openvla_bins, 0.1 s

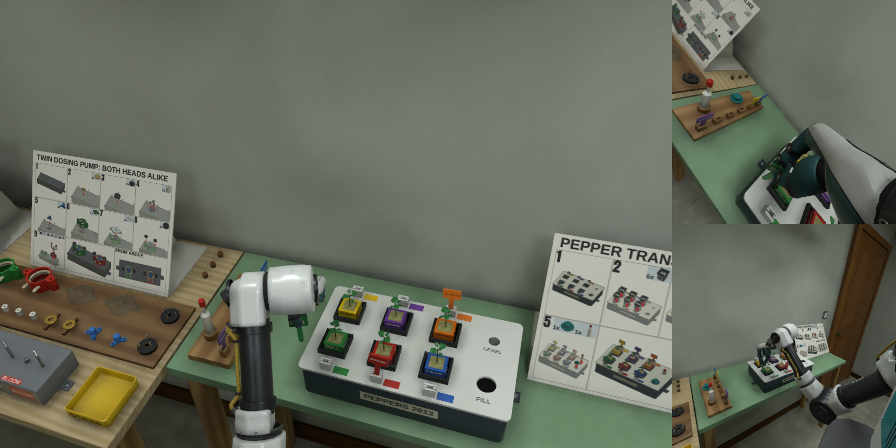R -71 175 1082, 5 75 66, -1 -66 75, 0, tips 15 38 124, 24 50 126, 6 52 125, -10 42 56, -22 42 51. Base. Camera 997, -6 -78 -63

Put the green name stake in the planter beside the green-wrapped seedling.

135 130 124 130 139 135 1 128 128 128 128 128 128 128 128 128 128 128 128 128 128 128 128 128 128
